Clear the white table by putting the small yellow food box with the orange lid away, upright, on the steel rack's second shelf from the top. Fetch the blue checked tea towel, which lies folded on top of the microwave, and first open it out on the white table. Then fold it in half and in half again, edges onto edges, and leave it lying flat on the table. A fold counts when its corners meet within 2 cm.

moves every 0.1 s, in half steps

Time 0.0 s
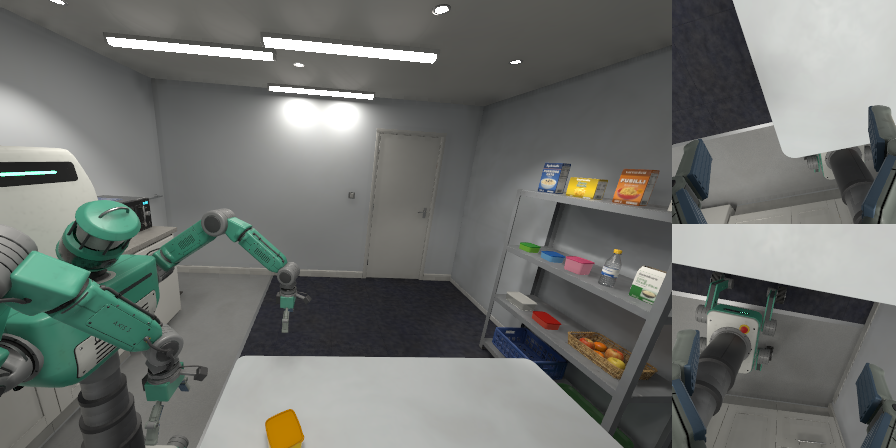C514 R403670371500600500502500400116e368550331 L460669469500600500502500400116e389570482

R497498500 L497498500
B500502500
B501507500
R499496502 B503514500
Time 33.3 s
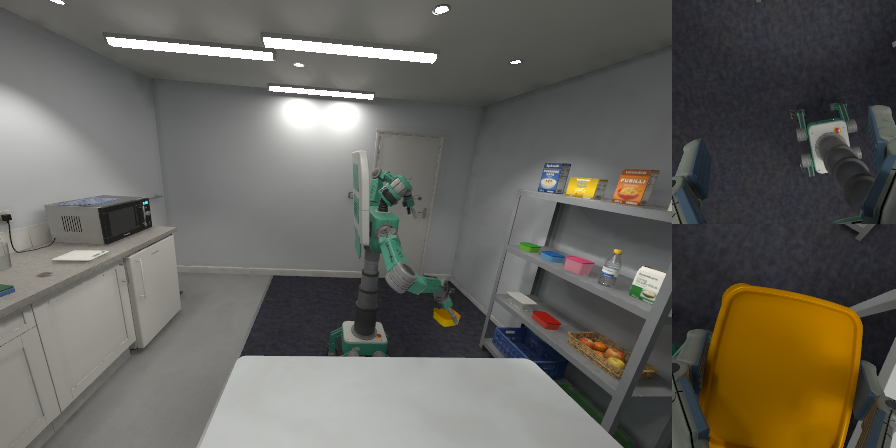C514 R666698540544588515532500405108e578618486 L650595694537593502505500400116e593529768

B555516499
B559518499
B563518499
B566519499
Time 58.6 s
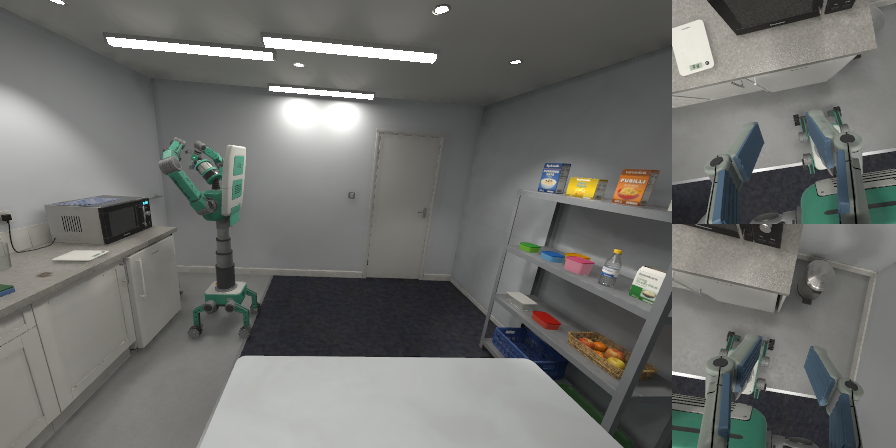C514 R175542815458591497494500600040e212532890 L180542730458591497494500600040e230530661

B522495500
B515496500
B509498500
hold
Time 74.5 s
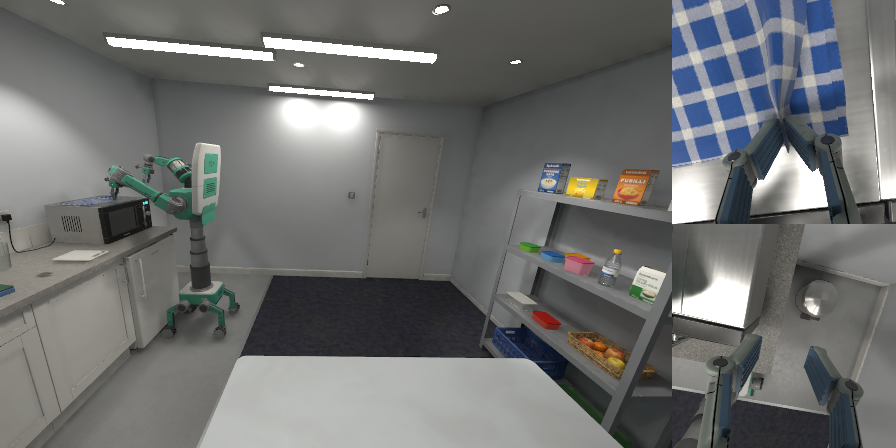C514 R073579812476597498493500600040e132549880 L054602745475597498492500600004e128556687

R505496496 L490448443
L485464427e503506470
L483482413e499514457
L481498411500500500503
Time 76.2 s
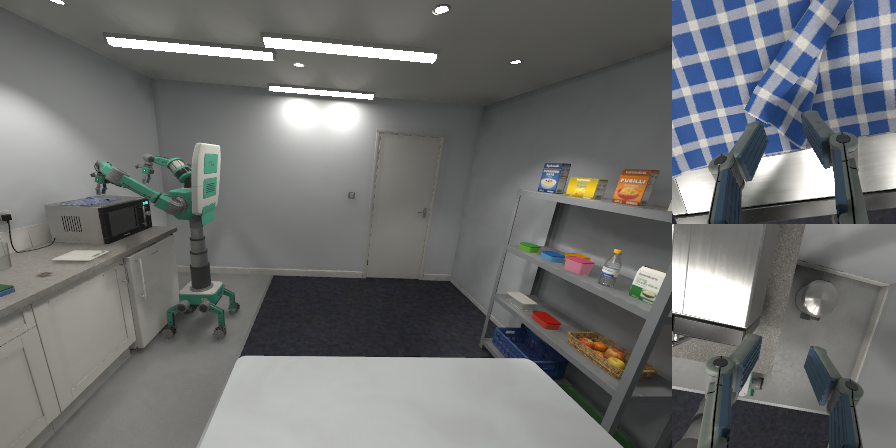C514 R073579811476597498493500600040e132549880 L050593725476597498492500600033e131554676

L540486597500500500494e494486555
L541500603e493492557
L539504596500500500493e493494557
L531504575e493500547
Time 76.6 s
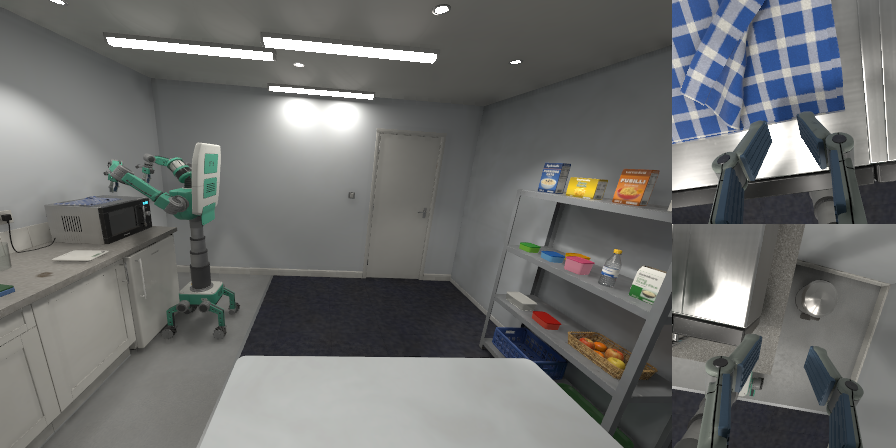C514 R073579812476597498493500600040e132549880 L058592746476597498492500600026e131551687

L522502548
L513500520
hold
hold
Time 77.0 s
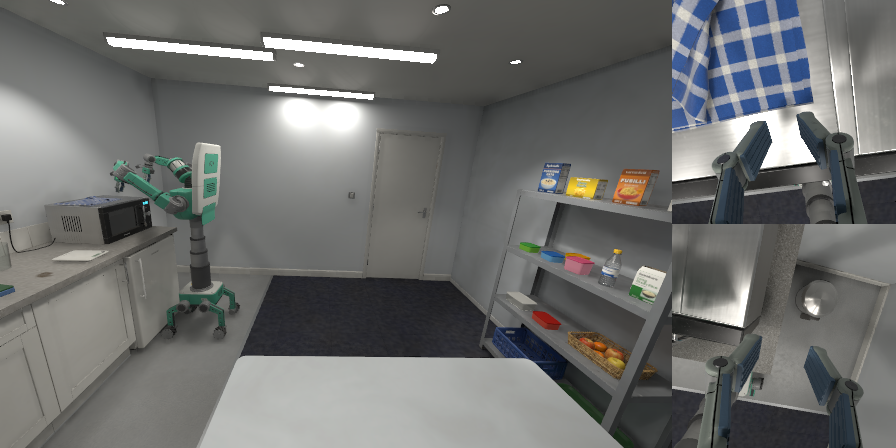C514 R073579812476597498493500600040e132549880 L061593753476597498492500600026e131550691

hold
hold
hold
L491514498
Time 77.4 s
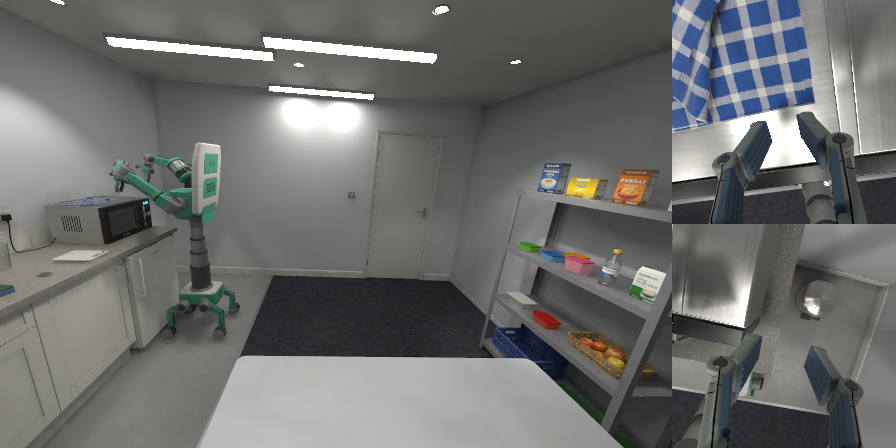C514 R073579812476597498493500600040e132549880 L061593752476597498492500600026e131551690

L478532499
L471554496
L472558497499502502500
L485550497
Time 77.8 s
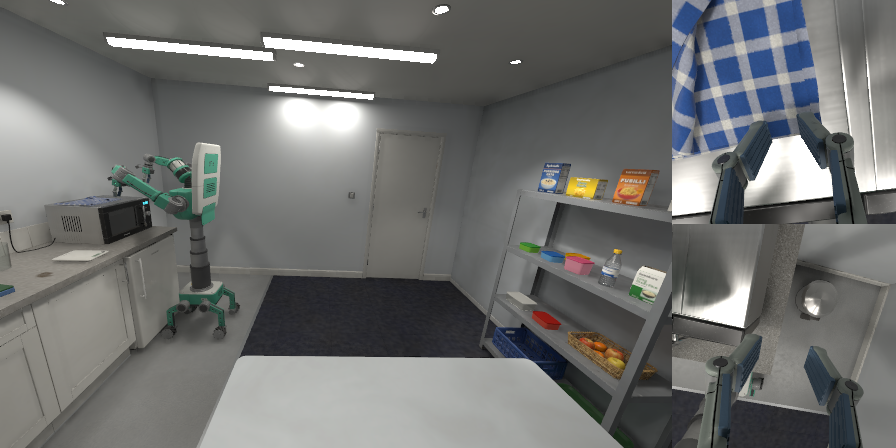C514 R073579812476597498493500600040e132549880 L054604752476597498493500600026e127555692

L497532498e486524499
hold
L504502498
hold
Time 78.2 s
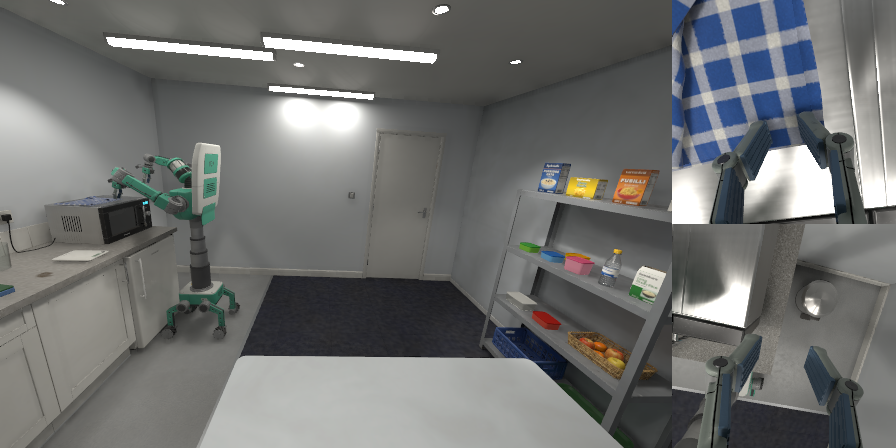C514 R073579812476597498493500600040e132549880 L054607752475597498493500600026e126557691

hold
L502498497
hold
L502500497
L502502497
L502502497
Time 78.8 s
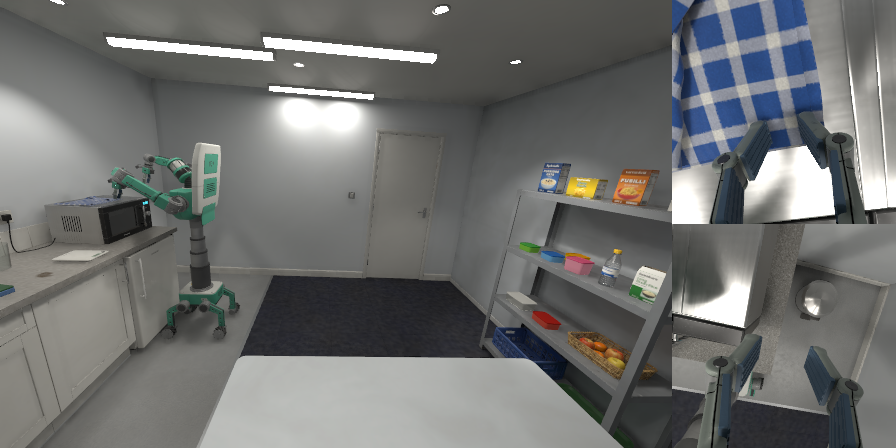C514 R073579812476597498493500600040e132549880 L054607752475597498493500600026e126557691

L502502497
L501502498
hold
L501502498500500500492
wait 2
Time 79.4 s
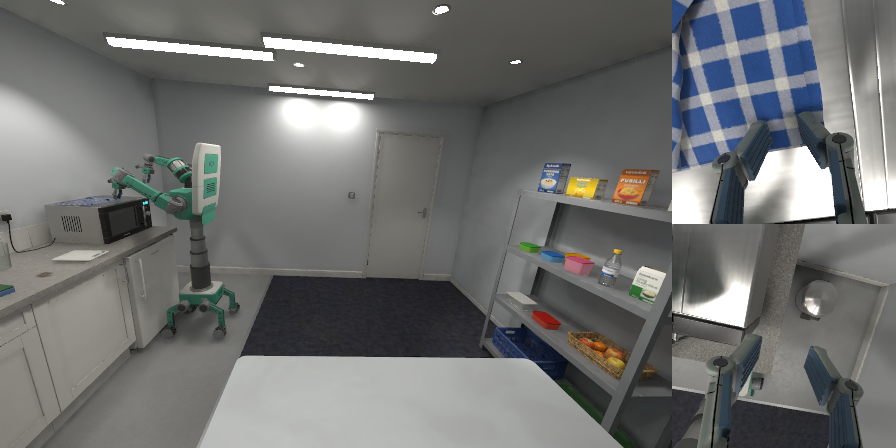C514 R073579812476597498493500600040e132549880 L054608752475597498493500600022e126558691

L502502497
L502502497500500500493
hold
L502500497500500500494
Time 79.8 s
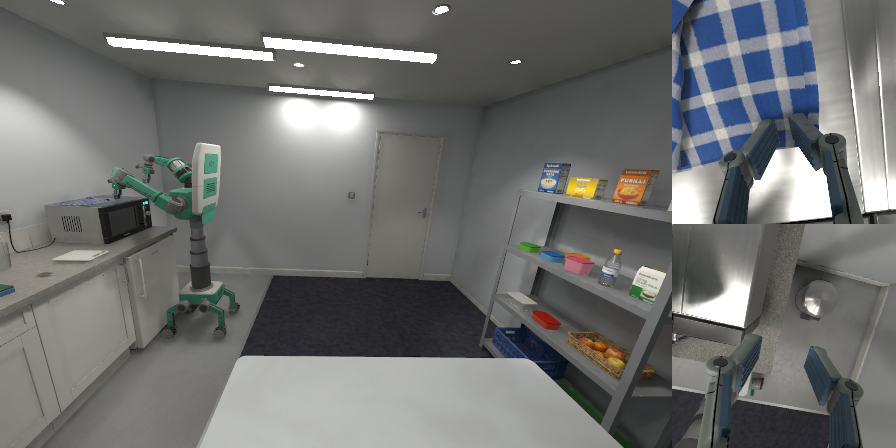C514 R073579812476597498493500600040e132549880 L054608752475597498493500600012e126558691

L502500497500500500494
hold
hold
hold
hold
hold
hold
hold
L504502498
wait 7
L504502498
hold
hold
hold
hold
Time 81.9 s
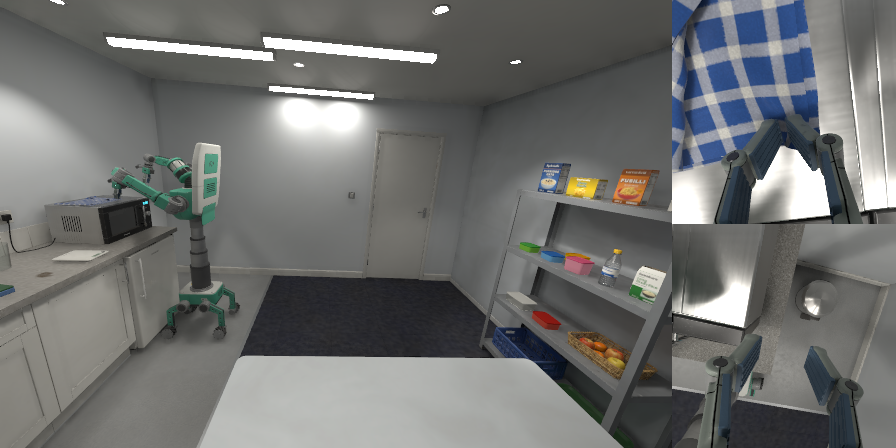C514 R073579812476597498493500600040e132549880 L054607752475597498493500600006e126557691

hold
L503502500
hold
hold
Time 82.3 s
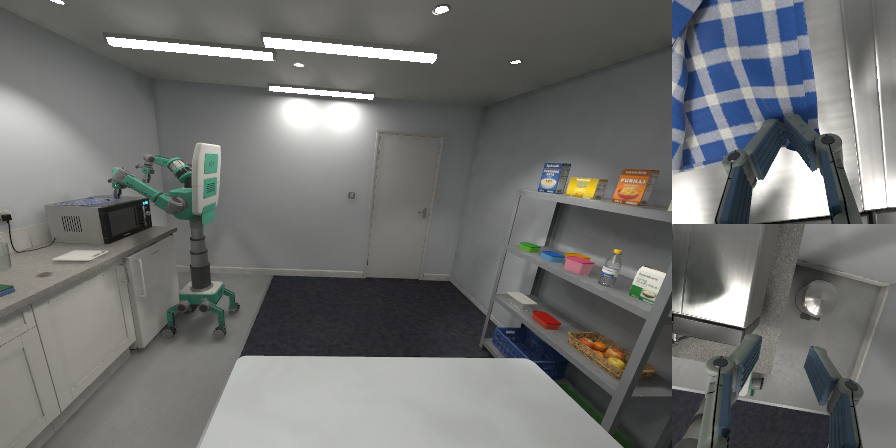C514 R073579812476597498493500600040e132549880 L054607752475597498493500600005e126557691

hold
hold
hold
hold
hold
hold
hold
hold
hold
L502504497
hold
L504502498
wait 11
L502504497
hold
hold
L504492498
L504480495
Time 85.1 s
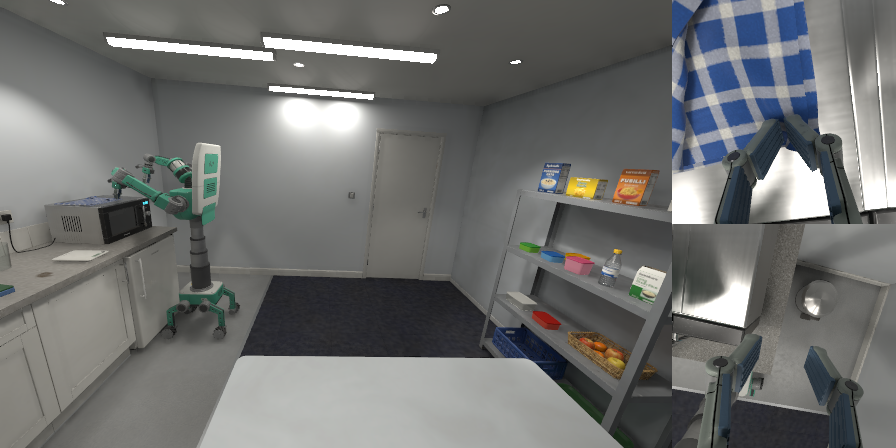C514 R073579812476597498493500600040e132549880 L054607752475597498493500600004e126557691

R500498490 L506460489
R501500478500500500494 L507440480
R496504455 L510430460
R490510430500500503489 L512430440500500500495e517484467
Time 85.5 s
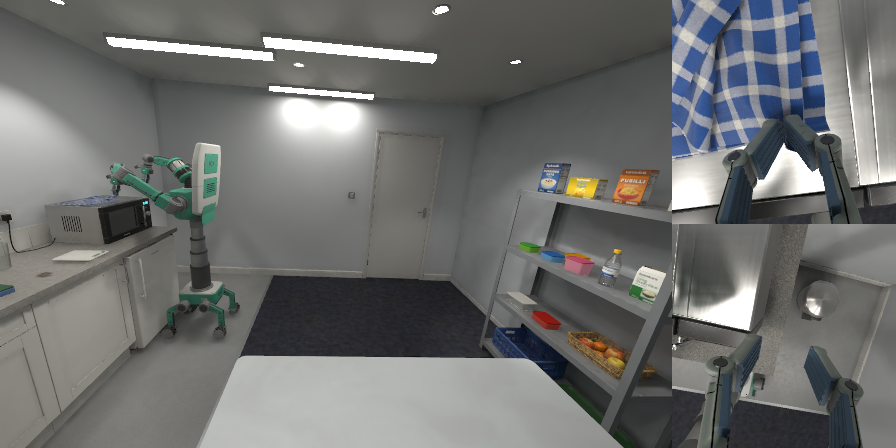C514 R072580808476597498493500600040e131549877 L055597749475597498493501600003e129553690

R483514405499500504500 L513434418e518486451
R481516391499498504487 L513440408e520488445
R480518389e465508407 L515446406e523488445
R480520393500500503500e469514405 L519456410e524492448
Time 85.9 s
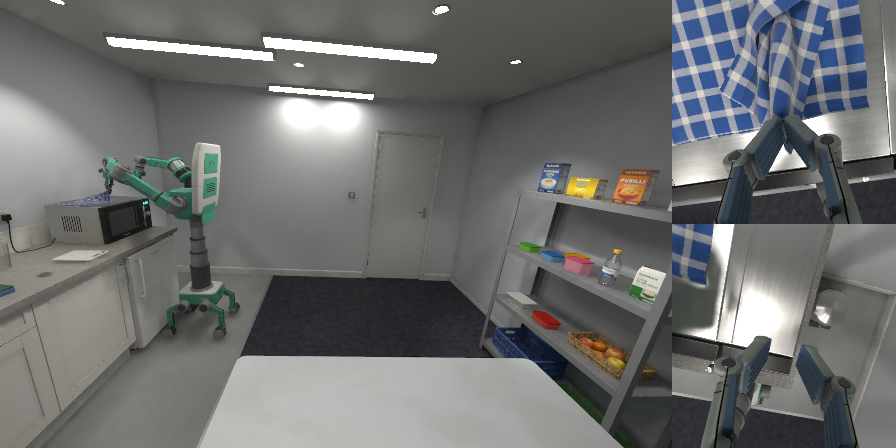C514 R068584788474597498492500600026e125548860 L057585731475597498493500600003e134549678

R480522396e472518400 L520466413e524496448
R479524397e476520398 L519472414e522500447
R480524403e482524400 L518478419e520504450
R483520413e487526406 L516482427
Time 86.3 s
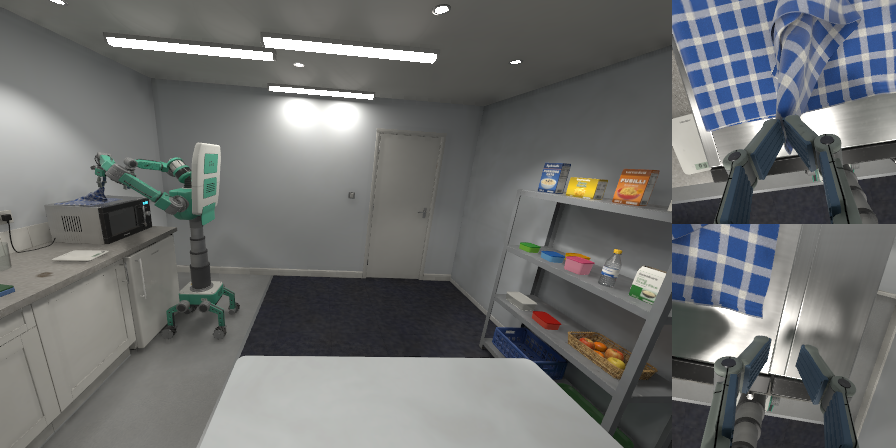C514 R063589766474596498492500600026e120551840 L060579714475597498493500600003e140549666

R489514437 L514486448
R495508464 L508488469500500500500
R498502489 L506492492
L503496502
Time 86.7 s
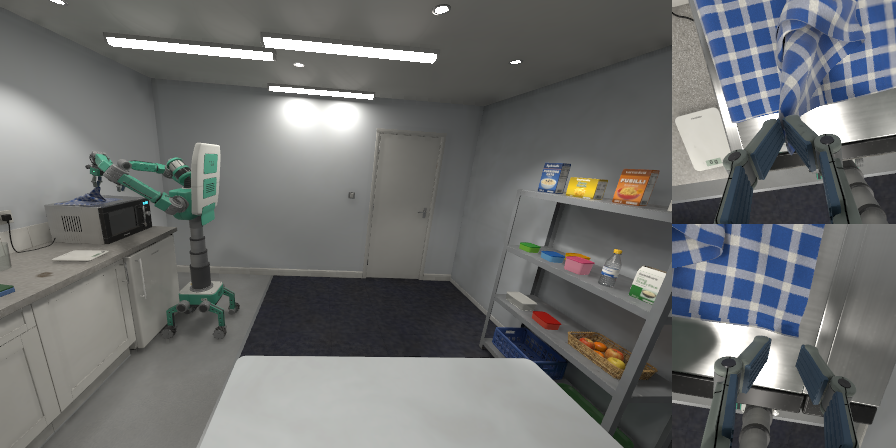C514 R061592756473596499492499600026e120554829 L062578705475597498493500600003e143549661

hold
hold
hold
L503496502
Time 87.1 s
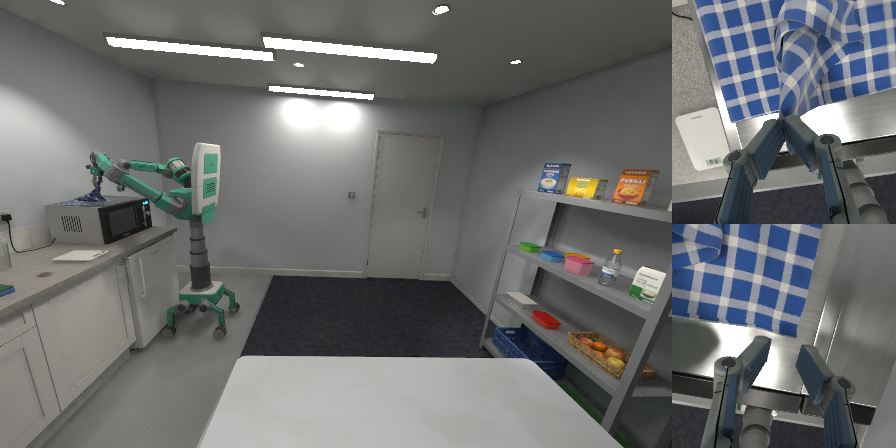C514 R061592757473596498492500600026e120554830 L062578705475597498493500600003e143549661

R503498502 L502496504
L502496507
hold
hold
